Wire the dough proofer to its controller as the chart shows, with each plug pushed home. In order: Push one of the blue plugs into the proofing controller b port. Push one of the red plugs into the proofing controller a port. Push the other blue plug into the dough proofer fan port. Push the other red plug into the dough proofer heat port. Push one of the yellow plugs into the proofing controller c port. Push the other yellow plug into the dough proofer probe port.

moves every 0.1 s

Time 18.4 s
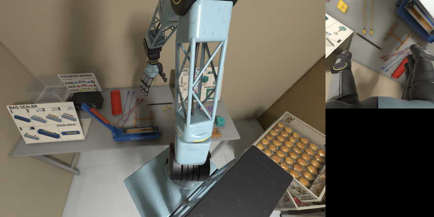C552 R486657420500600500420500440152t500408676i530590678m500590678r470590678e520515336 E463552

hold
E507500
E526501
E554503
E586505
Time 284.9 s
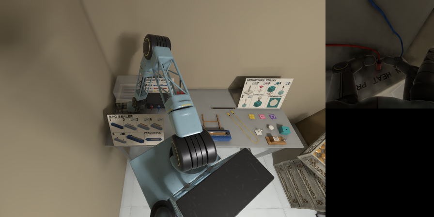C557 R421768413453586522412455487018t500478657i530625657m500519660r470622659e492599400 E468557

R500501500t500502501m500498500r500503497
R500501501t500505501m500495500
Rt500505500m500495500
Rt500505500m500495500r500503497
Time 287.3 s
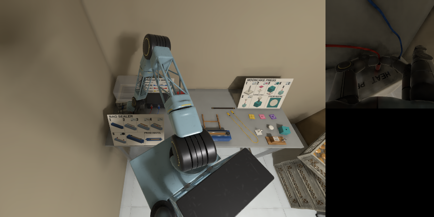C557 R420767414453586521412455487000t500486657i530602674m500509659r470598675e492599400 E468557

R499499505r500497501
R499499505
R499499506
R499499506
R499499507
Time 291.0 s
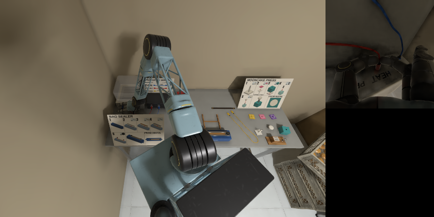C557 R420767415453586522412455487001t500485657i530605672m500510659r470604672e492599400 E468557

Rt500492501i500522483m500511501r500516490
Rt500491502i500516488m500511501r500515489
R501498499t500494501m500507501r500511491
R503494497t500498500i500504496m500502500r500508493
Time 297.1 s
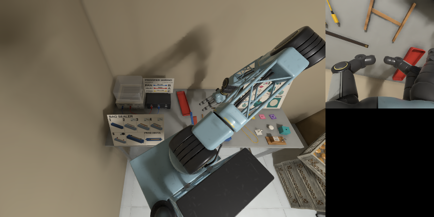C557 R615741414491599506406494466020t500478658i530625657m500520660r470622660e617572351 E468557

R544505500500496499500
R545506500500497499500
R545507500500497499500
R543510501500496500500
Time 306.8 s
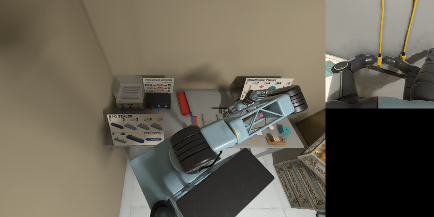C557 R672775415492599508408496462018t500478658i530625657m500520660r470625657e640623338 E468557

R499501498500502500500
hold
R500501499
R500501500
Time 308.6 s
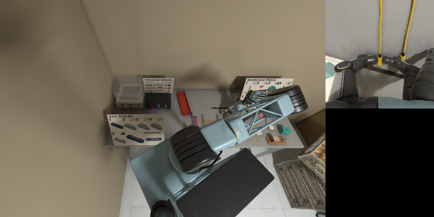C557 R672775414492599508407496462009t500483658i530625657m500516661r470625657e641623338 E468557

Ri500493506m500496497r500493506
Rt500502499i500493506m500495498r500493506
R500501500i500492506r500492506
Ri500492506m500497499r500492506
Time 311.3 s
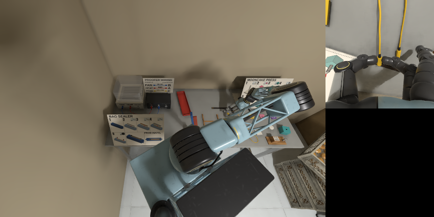C557 R672768414492599508407496462008t500483657i530602672m500514660r470602673e641616337 E468557

Ri500495503r500495502
Ri500495503m500492496r500495503
Rt500505498i500496502r500496502
Ri500497501r500497501
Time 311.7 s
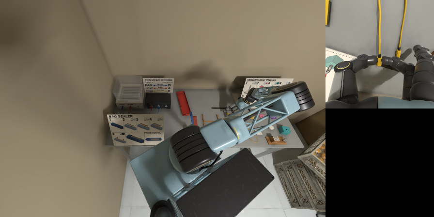C557 R672768414492599508407496462007t500483657i530597676m500514660r470597676e641617337 E468557

hold
Ri500506497r500506497
Ri500506497r500506497
Ri500506497r500506497
Ri500506497r500506497
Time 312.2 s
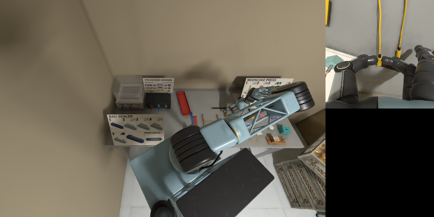C557 R672768414492599508407496462007t500484657i530601673m500514660r470601673e641617337 E468557

Ri500506497r500506497
Ri500506496r500506496
Ri500506496r500506496
Ri500506496r500506496
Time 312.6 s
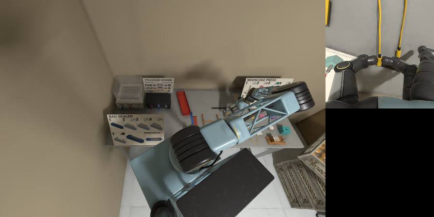C557 R672768414492599508407496462007t500484657i530608669m500514660r470608669e641617337 E468557

hold
hold
Ri500506496r500506496
hold
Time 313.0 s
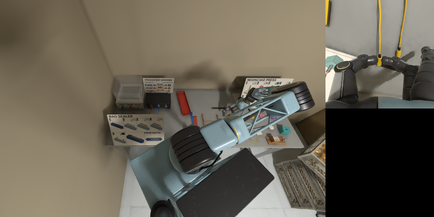C557 R672768414492599508407496462007t500484657i530615665m500514660r470615665e641617337 E468557

Ri500506496r500506496
Ri500505496r500505496
Ri500505496r500505496
Ri500504496r500505495
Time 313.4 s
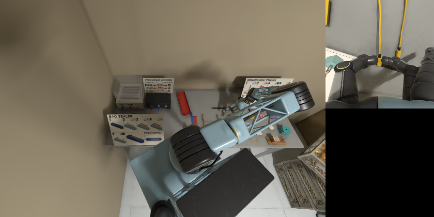C557 R672768414492599508407496462007t500484657i530621660m500514660r470621660e641617337 E468557

Ri500504496r500504496
hold
hold
R499495500
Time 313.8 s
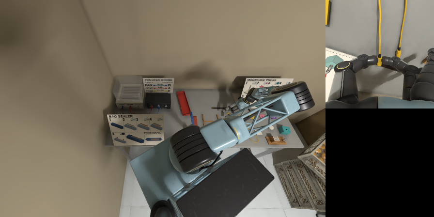C557 R672768414492599508407496462007t500484657i530624657m500514660r470624657e641617337 E468557

R498488502
R497480504500501500500
R495475505500501501500
R493470506
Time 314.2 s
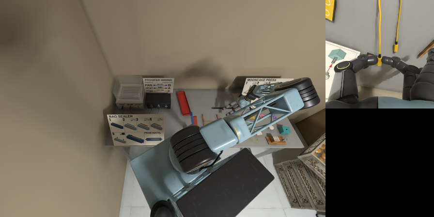C557 R671760416492599508407495463007t500484657i530624657m500514660r470624657e640611337 E468557

R492467506500501502500
R490465507499501502500
R488467507499501502500
R485467509499501502500
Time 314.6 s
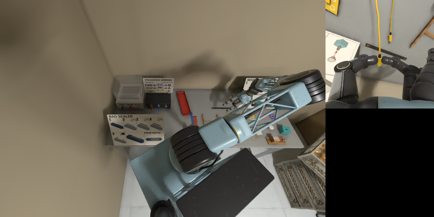C557 R666747419490599507407493465007t500484657i530624657m500514660r470624657e638600336 E468557

R481469509500501503500
R479469509500501503500
R477471508499502503500
R475472509499502503500
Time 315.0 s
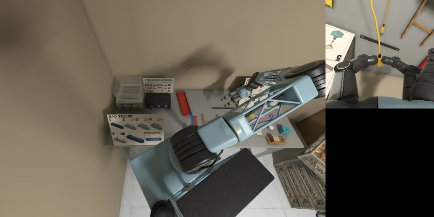C557 R658734422487599507406490467007t500484657i530624657m500514660r470624657e635590336 E468557

R472473509499502503500
R472474507500501503500
R471476506500501503500
R471480506500501503500e494485498
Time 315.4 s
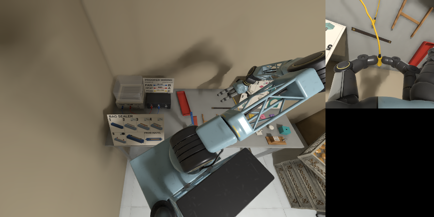C557 R646724425484598507406487469007t500484657i530624657m500514660r470624657e632581337 E468557

R470483506499502503500
R469486505499502503500
R468486504499502503500
R465487504500501504500
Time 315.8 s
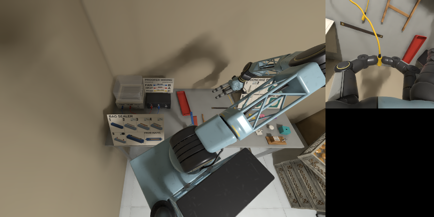C557 R634718427481598507406483472007t500484657i530624657m500514660r470624657e628575337 E468557

R464488505500501504500
R463490504499502503500
R462491503499502503500
R462491502499502503500
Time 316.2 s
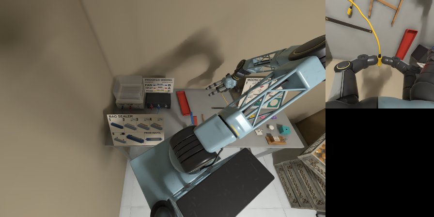C557 R619714428477597507406479474007t500484657i530624657m500514660r470624657e624569339 E468557

R462492501500501503500
R463495501500501503500
R463497502500502504500
R463499502499502504500
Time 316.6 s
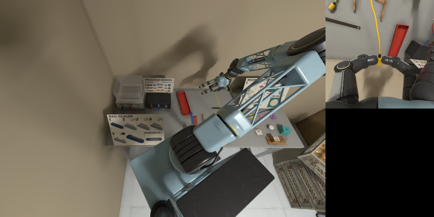C557 R604713429473596507406475477007t500484657i530624657m500514660r470624657e621565341 E468557

R463500501499502504500
R463501499499502503500
R463501498500502503500
R463503496500502503500
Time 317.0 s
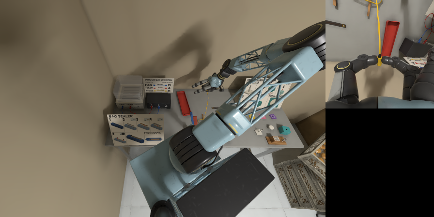C557 R589713429469595507406471479007t500484657i530624657m500514660r470624657e617563344 E468557

R463505496500502504500
R463508494499502504500
R463509492499502504500
R464510492500502503500
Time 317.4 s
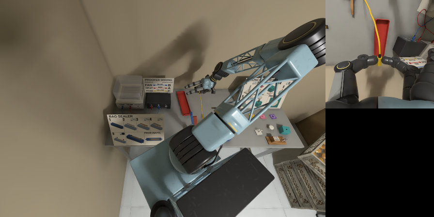C557 R574716426465593507407467483007t500484657i530624657m500514660r470624657e615563347 E468557

R464511491500502503500
R465511492500502504500
R465512493500502504500
R466512493500502504500
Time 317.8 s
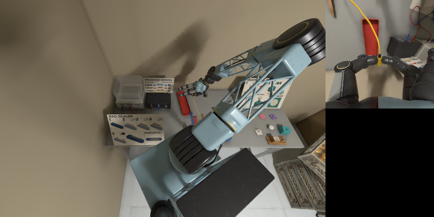C557 R560721423461592508408463485007t500484657i530624657m500514660r470624657e613565351 E468557

R467513492499502503500
R468513491499502504500
R469514490499502504500
R470516488500502504500
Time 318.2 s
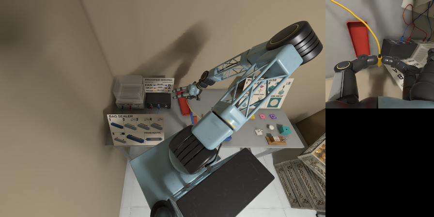C557 R547726419457590508410458489007t500484657i530624657m500514660r470624657e612569356 E468557

R470518486500503504500
R470520485500503504500
R471521485500503504500
R472523486499502504500
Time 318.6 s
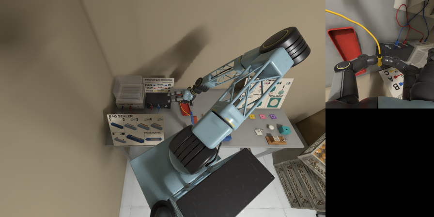C557 R535735414453588510412453492007t500484657i530624657m500514660r470624657e612576361 E468557

R473524487499502504500
R473524489499502504500
R474525492500503504500
R475525496500503504500
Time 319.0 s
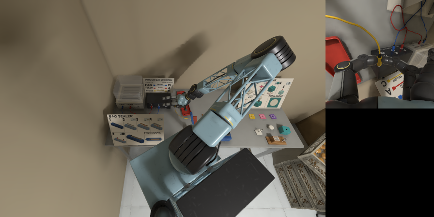C557 R524745410448585511414448496007t500484657i530624657m500514660r470624657e612587367 E468557

R475526499500502503500
R475526501500502503500
R475528501
R477529502500502502500
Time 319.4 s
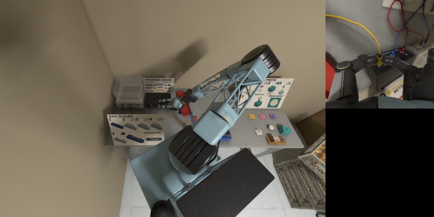C557 R514756410445583511416445498007t500484657i530624657m500514660r470624657e610600374 E468557

R479528503500502502500
R483525504
R487521505
R491516505
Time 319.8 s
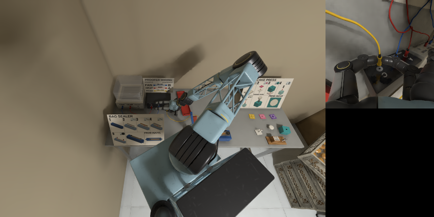C557 R508765412444582512417444500007t500484657i530624657m500514660r470624657e606611380 E468557

R494512505
hold
R499502501
hold
hold
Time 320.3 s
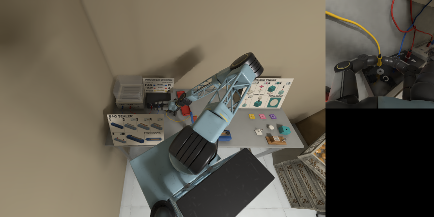C557 R507768413444582512417444500007t500484657i530624657m500514660r470624657e605614382 E468557

R500498501
R500497503
R499497504499500500500
R499497504
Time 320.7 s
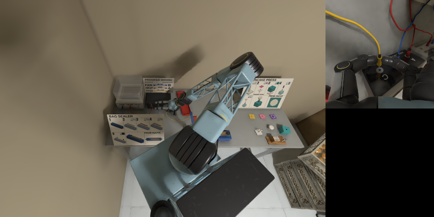C557 R507767414444582511417444500007t500484657i530624657m500514660r470624657e604614382 E468557

R500497504499499500500
R500497503
R500498502
hold
